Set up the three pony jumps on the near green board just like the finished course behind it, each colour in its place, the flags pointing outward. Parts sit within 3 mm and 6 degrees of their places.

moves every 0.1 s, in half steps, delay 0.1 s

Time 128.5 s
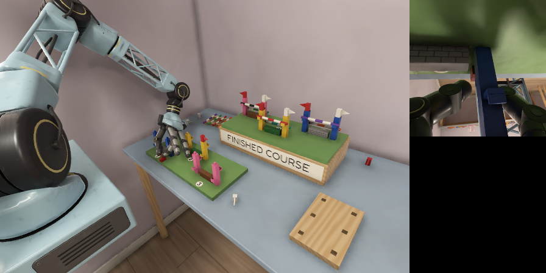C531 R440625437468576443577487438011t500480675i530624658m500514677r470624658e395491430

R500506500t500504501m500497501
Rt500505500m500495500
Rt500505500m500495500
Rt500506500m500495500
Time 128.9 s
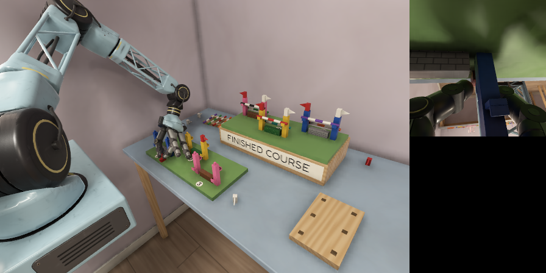C531 R440626437468576443578487438007t500483676i530625657m500513678r470625657e395492431

Rt500505500m500495500
Rt500505500m500496500
Rt500505498i500499501m500491496r500499501
Rt500513493i500496504m500478488r500496503
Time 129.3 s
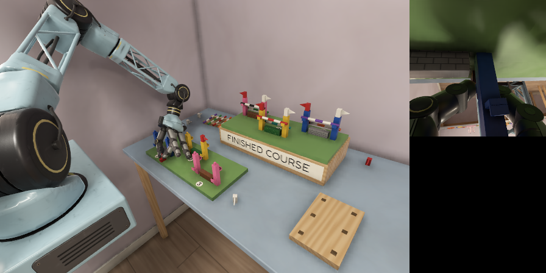C531 R440626437468576443577487438000t500487677i530625657m500510679r470625657e395492431

Rt500520488i500492507m500467480r500492507
Rt500521488i500491508m500467480r500492507
Rt500521489i500492507r500492506
Rt500516493i500491507m500474487r500492506
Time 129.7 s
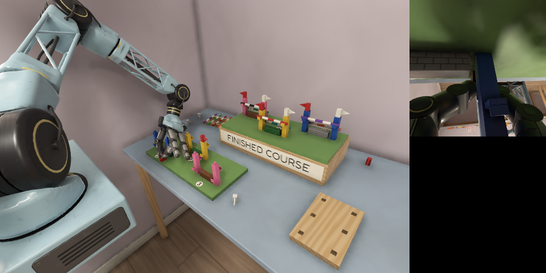C531 R440626437468576443577487438000t500489675i530617664m500508677r470618663e395492431

Rt500510496i500491506m500482492r500492506
R500496500t500509497m500485493r500492505
R500484500t500509496r500493505
R500468500m500484493r500497502
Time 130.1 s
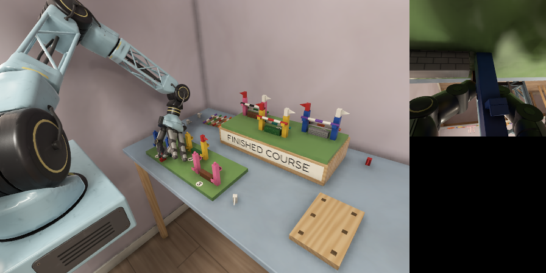C531 R440626437468576443577487438000t500488676i530604673m500509678r470608670e395491430

R500438500i500505497r500497502
R503412499r500501499e489442469
R508400492503494497500t500511495m500482491e484430458
R518406484509488495500t500513494m500479489e479422449
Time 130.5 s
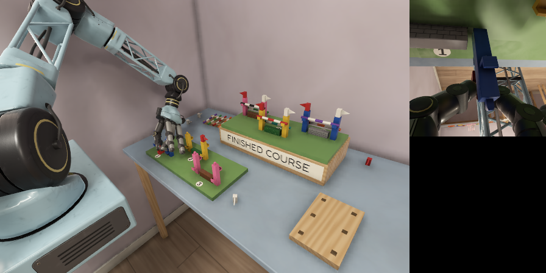C531 R440611437468576444578487438000t500488676i530606672m500509678r470603674e392478423

R534428467521476487500t500515493m500476487
R548450451532462481500t500517492m500473486
R553466444539456480500t500519490m500470483e465400406
R554480447543454482500t500521489m500467481e459418410
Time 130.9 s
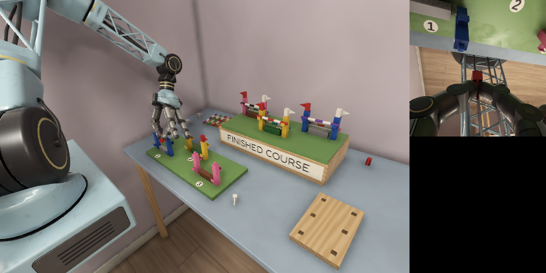C531 R448597430487588455588489453000t500488675i530607671m500508678r470603674e386458407

R553488449545454482500e455436417
R544492454541458487500e474446430
R539494460534466491500e504450441
R536498468530470496500e530452446
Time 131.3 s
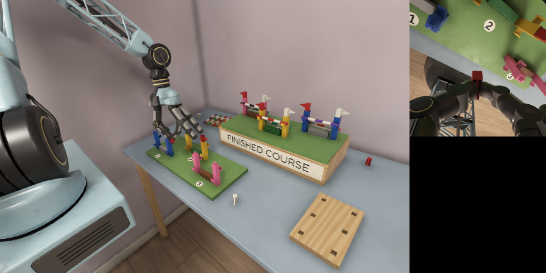C531 R459595420505598483598492480000t500489675i530608671m500508678r470603674e383445391

R533498469528472495500e550448445
R531498468528474497500e564448447
R527498473524478500500e571454452
R524498475520482500500e573462453
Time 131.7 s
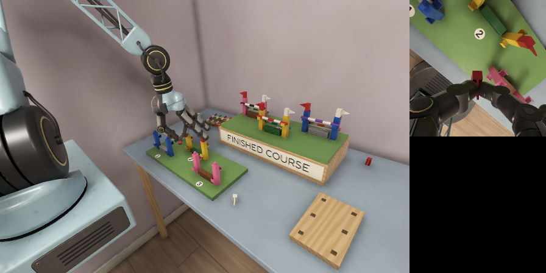C531 R466595414508600506600493498000t500489675i530608671m500508678r470603674e397434380

R522498479519482502500e574468456
R523498477518482504500e573474462
R525498478518482504500e568480469
R522498479519482502500e558486477
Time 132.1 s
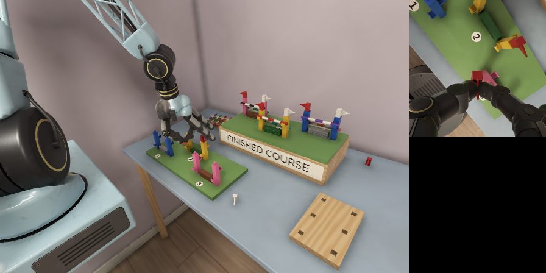C531 R471594410504598520599494511000t500489675i530608671m500508678r470603674e412428372

R525498478520480504500e551496494
R528498475523478508500e548510515
R532498472525478509500e548520534
R532498472525478509500e553530549
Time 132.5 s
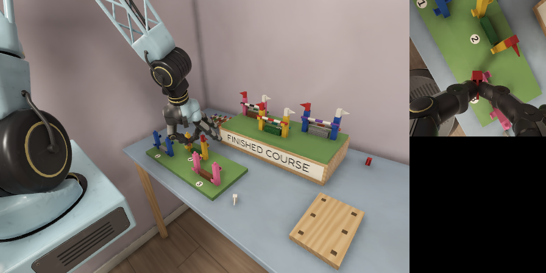C531 R477594405496593535597495525000t500489675i530608671m500508678r470603674e423430374

R533498475523476508500e559538559
R535500474524474510500e571550566
R537500470524474515500e589564572
R539500467525472518500e604576572
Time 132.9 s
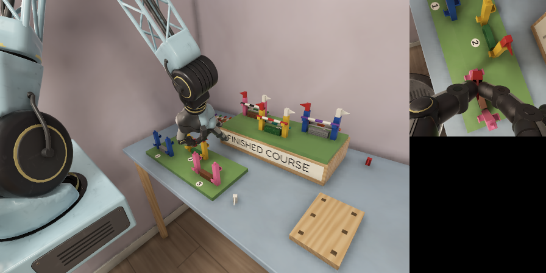C531 R484593400482585549591495541000t500489675i530608671m500508678r470603674e437440388

R539500467525470518500e613586567
R541502466525472518500e617588551
R545504463521478518500e619576523
R548506460517480516500e614562500
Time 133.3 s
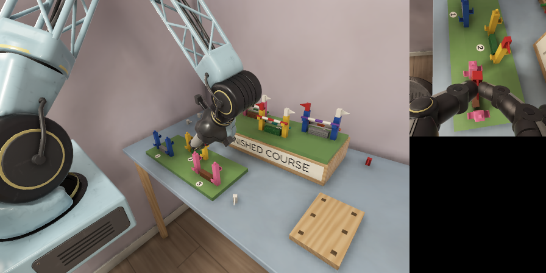C531 R492593393462572558581496558000t500489675i530608671m500508678r470603674e461456398

R543512462513484515500e600550485
R533528471507490510500e581540481
R519536482503496503500
R508530492t500517492m500473485
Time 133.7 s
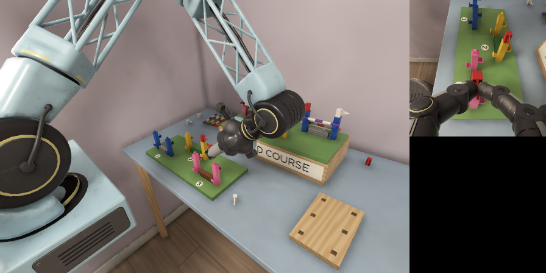C531 R500597386451564559575497566000t500489675i530608671m500508678r470603674e478465395

R501520498t500511495i500499501m500480490r500504498
Rt500509497m500485493
Rr500504497
R500500500t500509496i500501499m500484493
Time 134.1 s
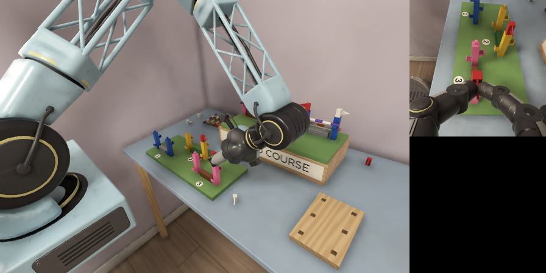C531 R500600385451564559575497566000t500488676i530606671m500508678r470605672e480467395

Rr500500499
Ri500500499r500497502
R501502498498502499500i500497501r500495503
R501502498496502500500i500495503r500494503
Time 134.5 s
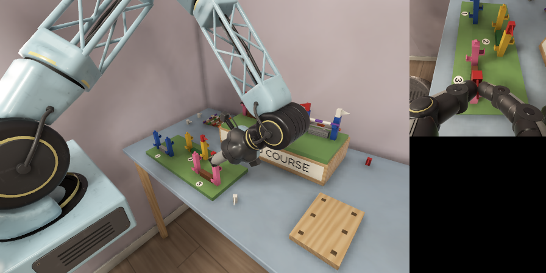C531 R501600385451564559575497566000t500488676i530606671m500509678r470605672e480467395

R501502498496504500500i500493504r500498501
R500504500496502500500i500493503r500498501
R500508500i500497502r500497501
R500510500i500497501r500497501
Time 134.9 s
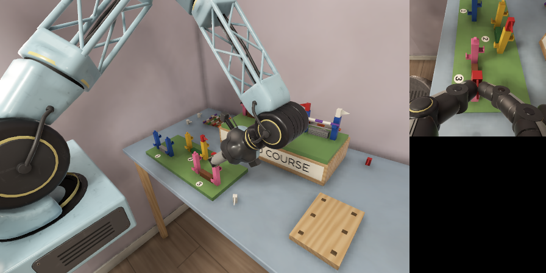C531 R501601385452566558576499565000t500488676i530598675m500509678r470601674e479468396

R501510498i500497501
R501508498i500499500r500497501
R500508500500502500500i500498501
R500508500
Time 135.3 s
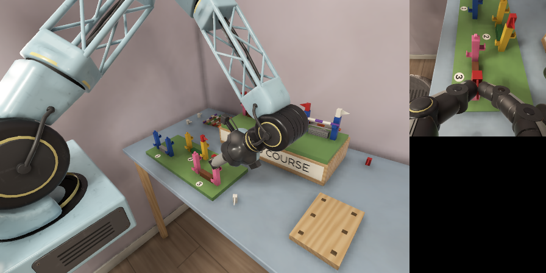C531 R501603385452566558576499565000t500488675i530596676m500509678r470597675e480469396

R500506500
R500506500
R500506500e501510507
R500508500m500484492
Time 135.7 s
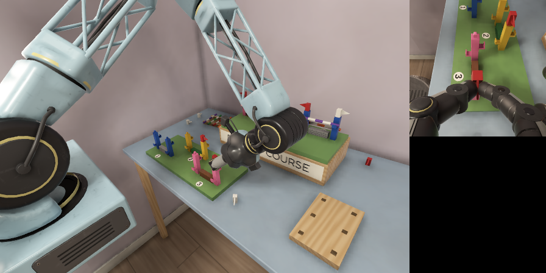C531 R501605385452566558577499564000t500488675i530595677m500509678r470595676e481470397

R499508502t500511495m500481490
R500506500t500509496m500484492r500499500
hold
R500502500
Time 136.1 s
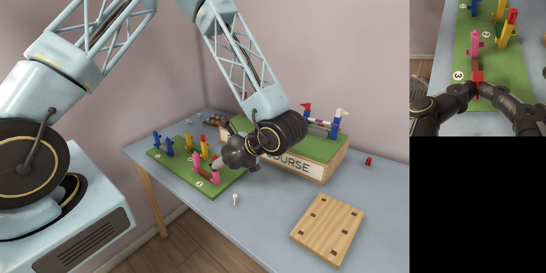C531 R501606385452566558577499564000t500488675i530595677m500509678r470595676e482471398

hold
hold
R498492499496500494500
R497486501490498489500
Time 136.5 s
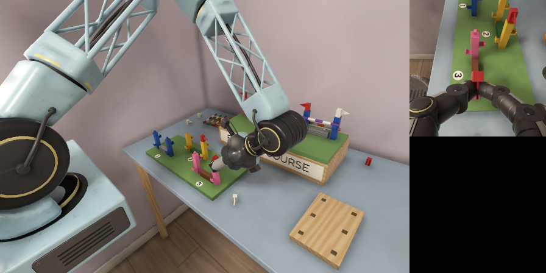C531 R501606385453566558577499564000t500488675i530595677m500509678r470594676e480470398

R494482504482498481500t500510496m500482492
R495482507474498474500t500513494m500479489e402438510
R495480507473496471500t500515493m500476487e397424490
R494484504477496477500t500517492m500473485e414440486
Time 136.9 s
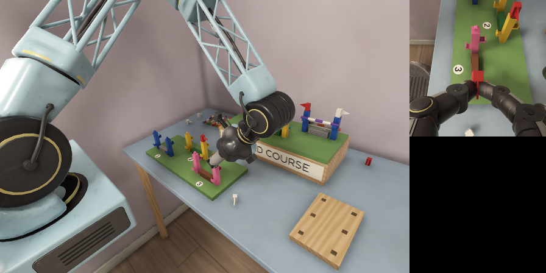C531 R500603386463580547576497565000t500488675i530595677m500508678r470594676e462458398

R497488501485498485500t500519491m500470483e436464496
R499494502491500492500t500521489m500467480
R499498502497500497500t500518491i500499500m500470483
R500500500t500512495i500498500m500478489r500498501
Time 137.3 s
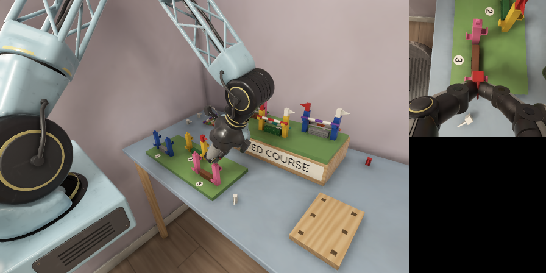C531 R500601386471588538575496566000t500489675i530595677m500508678r470594676e454453398

Rt500508497m500484493
R500500500r500499501
R500504500499498497500i500501500
R500508500t500509496m500483492r500501500
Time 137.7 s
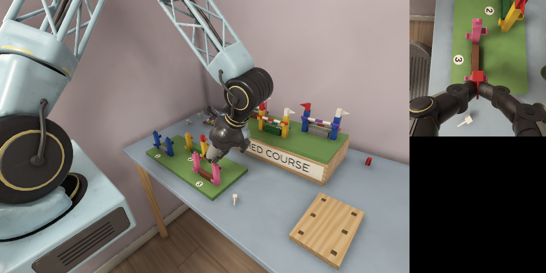C531 R500601386471588538574495567000t500488676i530593677m500509678r470593677e454453398

R500508500
R501506498
R501506498500502500500
R500506500
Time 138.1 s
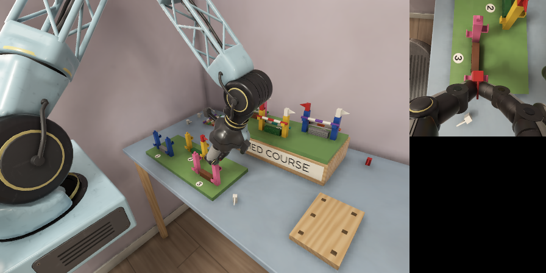C531 R500602386472588538574495567000t500488676i530594677m500509678r470594677e455454398

R500506500
R500504500
R500506500
R500508500
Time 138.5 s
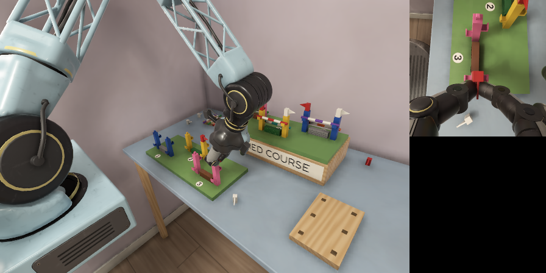C531 R500603386472588538575495566000t500488675i530594677m500509678r470594677e455455399

R500508500t500511495i500501499m500480490r500501500
R498506499t500509496m500483492
R500504500
Rt500510496m500482491
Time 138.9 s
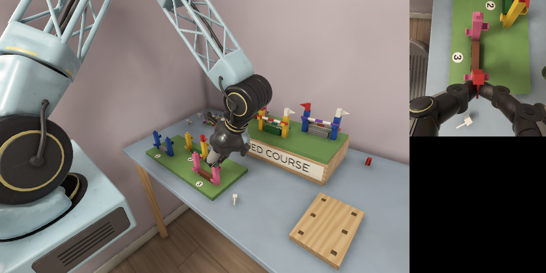C531 R500605386472588538575495567000t500488675i530594676m500509678r470595677e456456399

R500502500t500509496m500483492
hold
R500500500t500510496m500482491
R500494500497500497500t500509496m500483492
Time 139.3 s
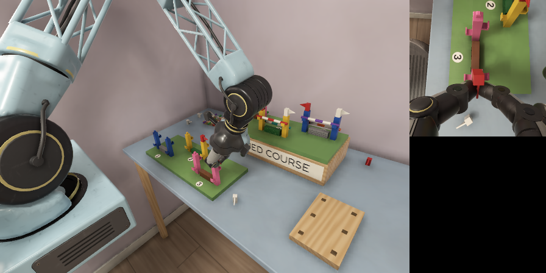C531 R500605386472588538575495566000t500488675i530595676m500509678r470595677e456456399

R497490501493500490500
R495486502485500480500e435452478
R496484505477502468500t500511495m500480490e411428454
R493484506472502464500t500514494m500477488e403424442
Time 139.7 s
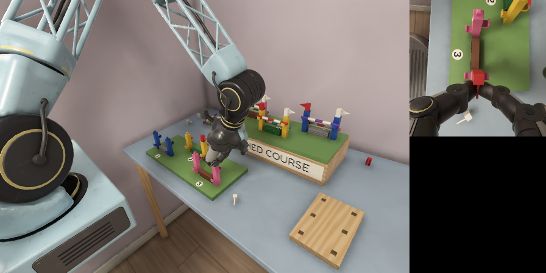C531 R500603386482593531574492567000t500488675i530595676m500509678r470595677e444446394

R493486506472502464500t500516493m500474486e411438444
R497488507480500471500t500518491m500471483e431462463
R498490505488500484500t500519490m500468481e452482485
R499494502492500492500t500520490m500466480e475494498
